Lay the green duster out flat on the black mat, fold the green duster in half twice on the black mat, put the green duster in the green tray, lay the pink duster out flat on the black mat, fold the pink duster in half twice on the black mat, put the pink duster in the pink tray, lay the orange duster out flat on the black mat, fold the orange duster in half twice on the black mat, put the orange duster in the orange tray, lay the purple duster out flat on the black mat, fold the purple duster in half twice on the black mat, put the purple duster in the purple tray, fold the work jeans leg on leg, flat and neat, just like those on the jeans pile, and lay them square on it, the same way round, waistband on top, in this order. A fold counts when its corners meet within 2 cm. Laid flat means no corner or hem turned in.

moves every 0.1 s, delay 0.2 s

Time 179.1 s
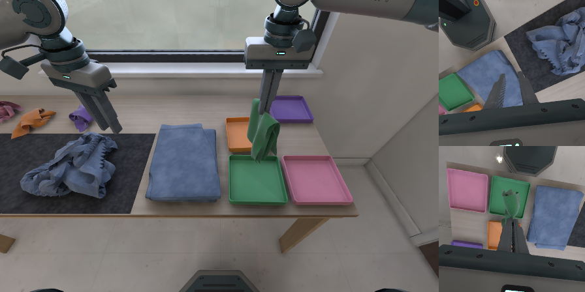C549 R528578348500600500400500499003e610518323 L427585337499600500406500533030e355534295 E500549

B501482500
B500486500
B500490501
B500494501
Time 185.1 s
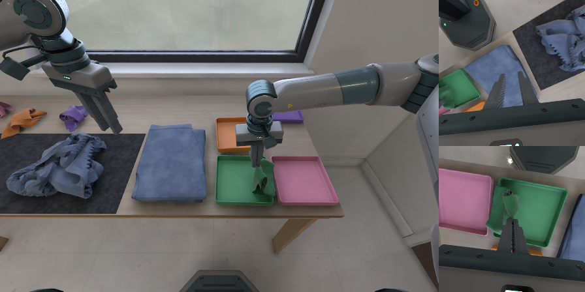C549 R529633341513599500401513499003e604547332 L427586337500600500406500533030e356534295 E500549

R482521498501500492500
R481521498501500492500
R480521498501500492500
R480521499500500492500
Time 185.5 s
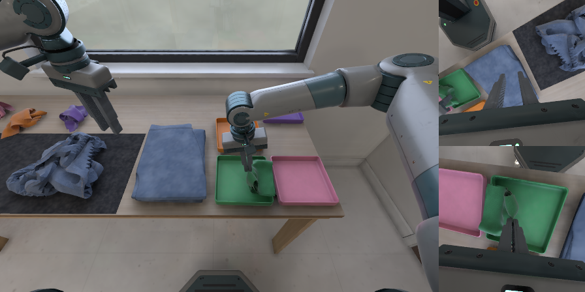C549 R523640341522598500402522499003e591551337 L427586337500600500406500533030e356534295 E500549

R481521499500500493500
R481521498500500493500
R481521497501500493500
R482519498501500493500
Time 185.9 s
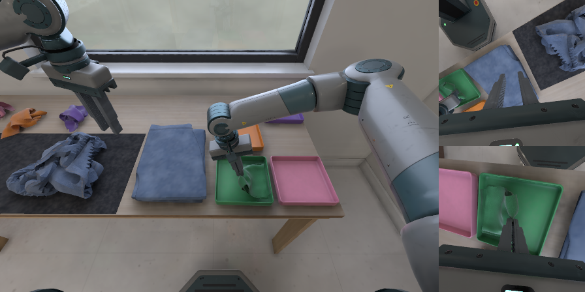C549 R517647341530595499405530499003e579555339 L427586337500600500406500533030e356534295 E500549

R484516498501500494500
R488511499500500495500
R493506499
hold
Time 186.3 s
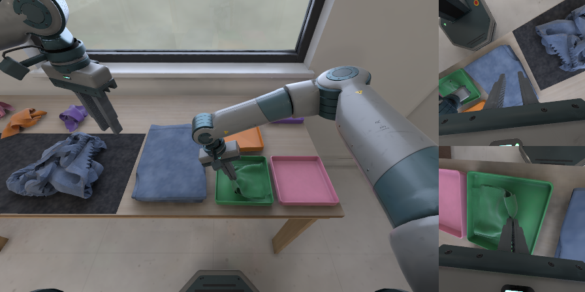C549 R512652341537593500407537500003e568560341 L427586337500600500406500533030e356534295 E500549

hold
hold
hold
R497500501500500494500
R493500502500500489500
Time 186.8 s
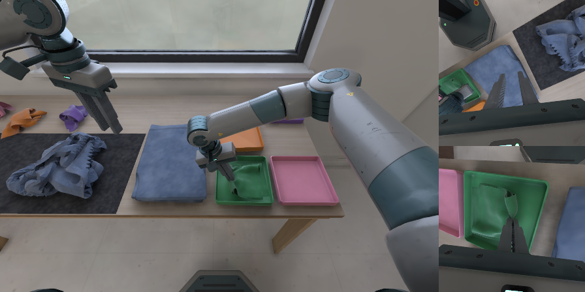C549 R511653341538593500407538500003e566560341 L427586337500600500406500533030e356534295 E500549

R493500502500500489500
hold
hold
hold
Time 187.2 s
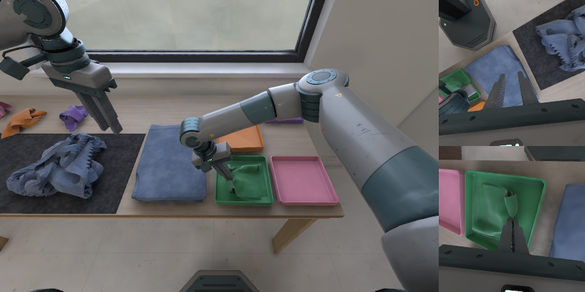C549 R509654341546589499411546500003e557561341 L427586337500600500406500533030e356534295 E500549

hold
hold
hold
hold
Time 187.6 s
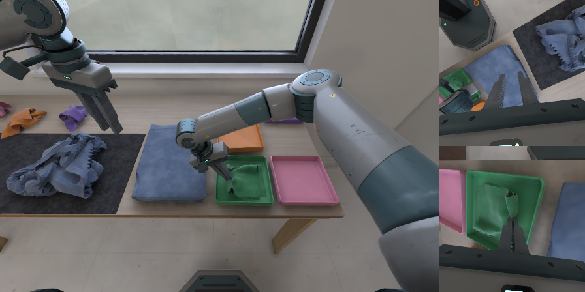C549 R509654342547588500412547500003e556561341 L427586337500600500406500533030e356534295 E500549

R501499499500500500514
R501499499500500500513
hold
hold
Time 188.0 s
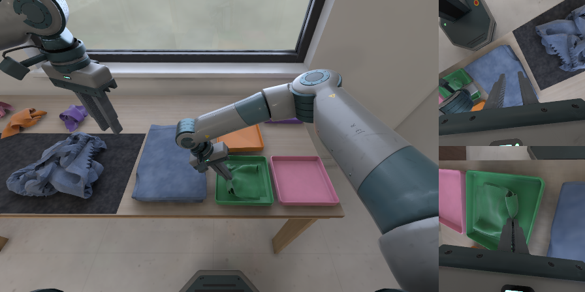C549 R509654342548588499412548500016e556561341 L427586337500600500406500533030e356534295 E500549

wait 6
R502499498
hold
hold
hold
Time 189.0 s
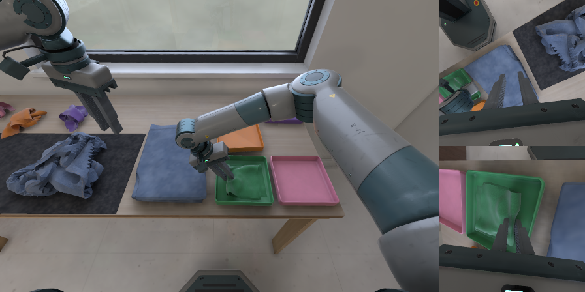C549 R509653341548588499412548500016e557561341 L427586337500600500406500533030e356534295 E500549

hold
R499499500500500504500
R497499500500500508500
R494500500500500514500
R492500500500500518500
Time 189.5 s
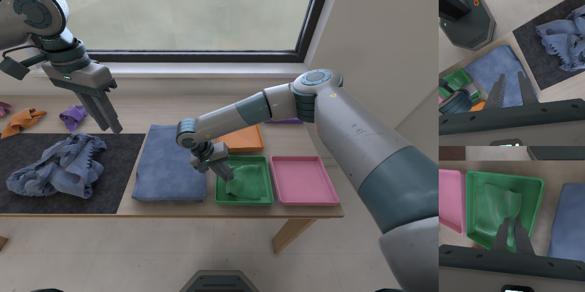C549 R509653341545589499411545500016e558561341 L427586337500600500406500533030e356534295 E500549

R491498499500500520500
R491493499501500521500
R492484499501500520500
R493476499500500517500
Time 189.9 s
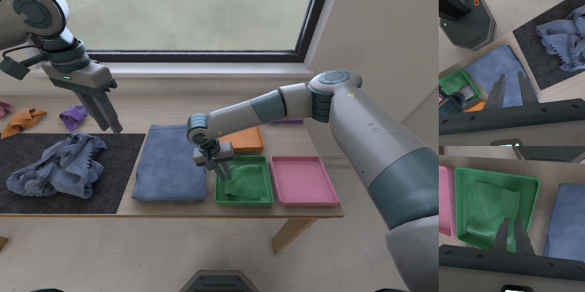C549 R505653341526596499404526499016e570561340 L427586337500600500406500533030e356534295 E500549

R496469499500500513500
R499467499500500510500
R503466500500500508500
R506465501500500507500
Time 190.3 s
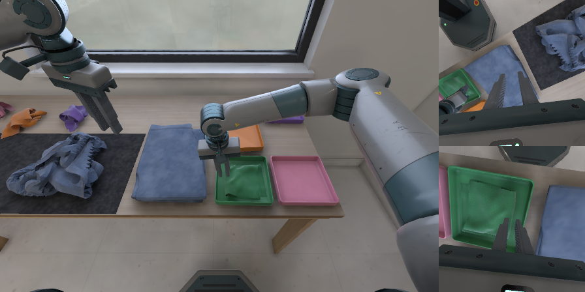C549 R504645341510599500401510500016e580558339 L427586337500600500406500533030e356534295 E500549

R509466502500500506500e523480495
R511467503500500505500
R509473504500500504500
R508480502499500503500
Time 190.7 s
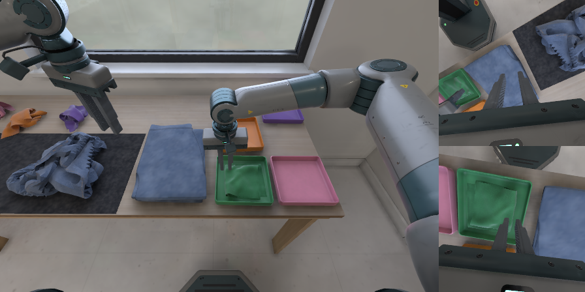C549 R506634342503600500400503499016e588552338 L427586337500600500406500533030e356534295 E500549

hold
R503494501
hold
hold
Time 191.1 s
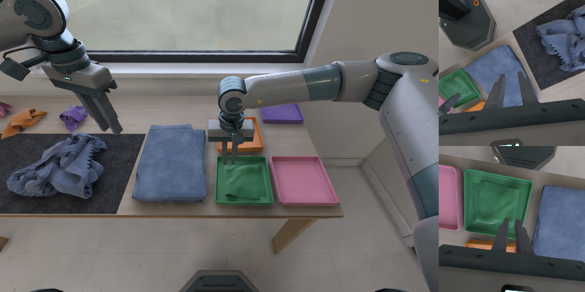C549 R507630343501600499400501499016e592549337 L427586337500600500406500533030e356534295 E500549

R501499499
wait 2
R508506497500500500484
R515514496
R523524493
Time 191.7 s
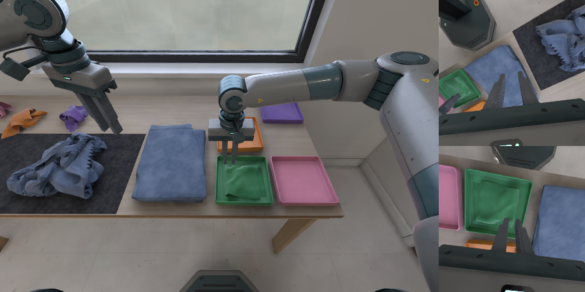C549 R508630343501600499400501499016e592550336 L427586337500600500406500533030e356534295 E500549

R529531491
R532535489
R533535489
R529529490
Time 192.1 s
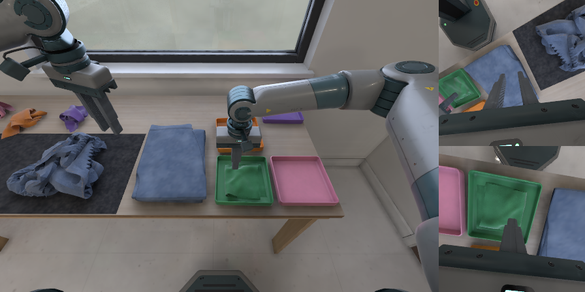C549 R515639341501600499400501500000e599555334 L427586337500600500406500533030e356534295 E500549

R523522492
R515512495
hold
hold
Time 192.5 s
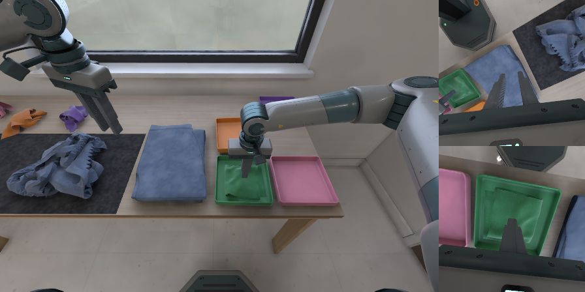C549 R523647339501600499400501499000e606560331 L427586337500600500406500533030e356534295 E500549

hold
hold
R501507499
R501515499
R501523499
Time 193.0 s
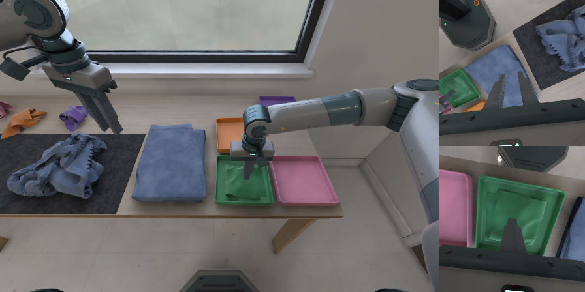C549 R524648339501600499400501499000e607561330 L427586337500600500406500533030e356534295 E500549

R501525499
R501519499
hold
R501504499
